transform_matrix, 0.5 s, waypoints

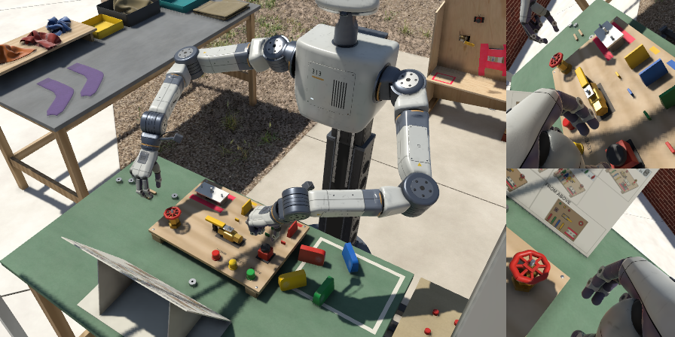R 584 -393 974, 0 10 -100, 99 15 2, 38, tips 15 19 124, 24 73 125, 6 73 125, -10 41 66, -21 40 59. L 550 30 985, 0 -1 -100, 0 100 -1, 41, tips 15 -19 124, 24 -74 126, 6 -74 125, -10 -40 60, -22 -39 55. Base. Camera 1294 532 2013, -61 -44 -65, -57 82 -3
right matrix: -0.154 0.988 0.003 0.584 0.984 0.153 0.096 -0.393 0.094 0.018 -0.995 0.974; gripper: 0.038; thumb: 0.015 0.019 0.124; index: 0.024 0.073 0.125; middle: 0.006 0.073 0.125; ring: -0.010 0.041 0.066; little: -0.021 0.040 0.059
left matrix: -1.000 -0.001 0.003 0.550 -0.001 1.000 -0.007 0.030 -0.003 -0.007 -1.000 0.985; gripper: 0.041; thumb: 0.015 -0.019 0.124; index: 0.024 -0.074 0.126; middle: 0.006 -0.074 0.125; ring: -0.010 -0.040 0.060; little: -0.022 -0.039 0.055
base: 0.000 0.000 0.000

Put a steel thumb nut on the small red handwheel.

right matrix: 0.471 0.881 0.038 0.564 0.880 -0.472 0.043 -0.489 0.056 0.014 -0.998 0.951; gripper: 0.039; thumb: 0.015 0.020 0.124; index: 0.024 0.074 0.125; middle: 0.006 0.074 0.125; ring: -0.010 0.041 0.067; little: -0.022 0.040 0.059
left matrix: -1.000 -0.001 -0.001 0.551 -0.001 1.000 -0.007 0.030 0.001 -0.007 -1.000 0.991; index: 0.024 -0.075 0.125; middle: 0.007 -0.074 0.125; ring: -0.010 -0.040 0.064; little: -0.022 -0.040 0.058
